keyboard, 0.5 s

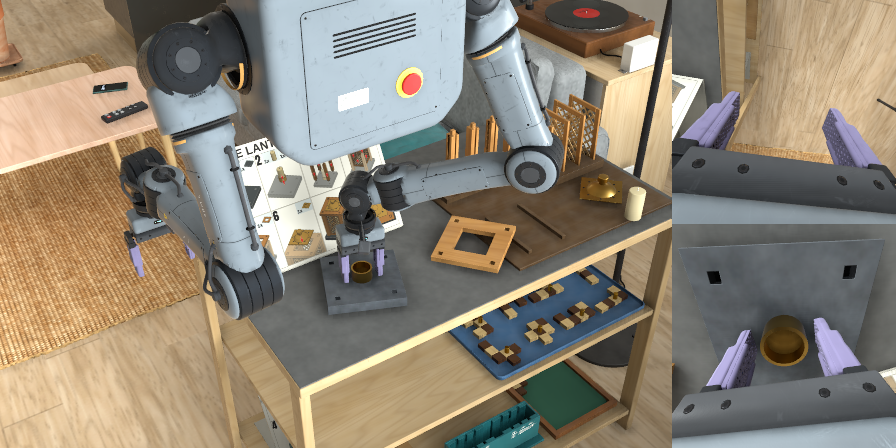R -2 1104 1347, 0 100 0, -97 0 -26, 66. L -389 957 1230, 0 100 0, -88 0 -48, 94. Base. Camera 1966, -3 59 81, 100 5 0

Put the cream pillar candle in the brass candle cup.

-
